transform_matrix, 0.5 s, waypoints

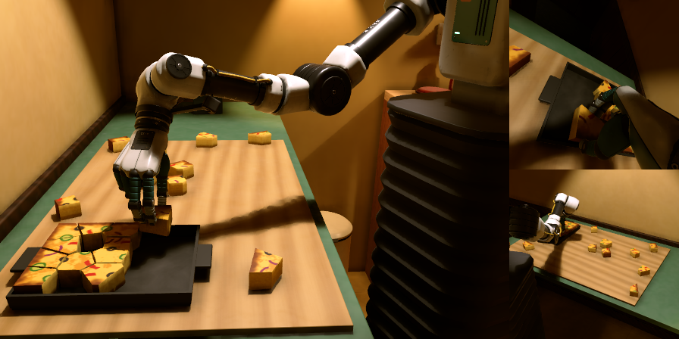R 638 -102 85, -2 3 -100, 58 81 1, 45, tips 16 13 125, 24 74 126, 6 72 125, -10 43 56, -22 42 51. Base. Camera 777 632 439, -38 -85 -36, -91 40 1
matrix: -0.811 0.584 -0.016 0.638 0.584 0.812 0.029 -0.102 0.030 0.014 -0.999 0.085; gripper: 0.045; thumb: 0.016 0.013 0.125; index: 0.024 0.074 0.126; middle: 0.006 0.072 0.125; ring: -0.010 0.043 0.056; little: -0.022 0.042 0.051
base: 0.000 0.000 0.000

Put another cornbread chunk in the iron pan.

matrix: -0.811 0.584 -0.015 0.638 0.584 0.811 0.029 -0.102 0.029 0.014 -0.999 0.066; gripper: 0.030; thumb: 0.015 0.022 0.124; index: 0.024 0.069 0.125; middle: 0.006 0.067 0.124; little: -0.021 0.041 0.052
